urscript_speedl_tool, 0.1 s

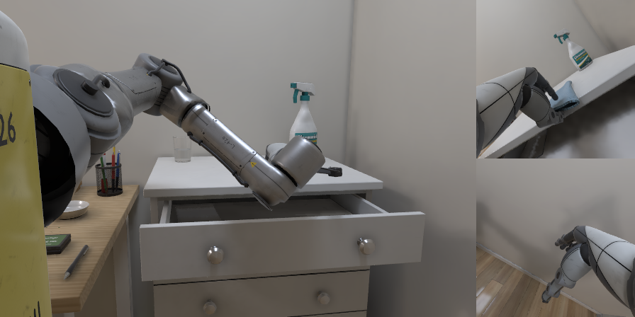R 302 -38 214, 0 100 0, 99 0 15, 104, tips 9 -10 133, 25 112 135, 7 113 135, -11 113 131. L 105 201 855, -8 76 64, 9 65 -76, 16, tips 15 -28 134, 17 -74 135, 7 -47 80, -11 -43 71. Camera 320, 0 17 99, 100 0 0

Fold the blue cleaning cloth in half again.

speedl(in_tool([0.000, 0.000, 0.000, 0.00, 0.00, 0.00]), a=5) # right
rq_move(0) # right
set_thumb([0.000, 0.000, 0.000]) # right
set_index([0.000, 0.000, 0.000]) # right
set_middle([0.000, 0.000, 0.000]) # right
set_ring([0.000, 0.000, 0.000]) # right
speedl(in_tool([0.000, 0.001, -0.012, 0.00, 0.00, 0.00]), a=5) # left
rq_move(225) # left
set_thumb([0.004, -0.013, 0.000]) # left
set_index([0.001, 0.011, 0.000]) # left
set_middle([0.000, 0.000, 0.000]) # left
set_ring([0.000, 0.000, 0.000]) # left
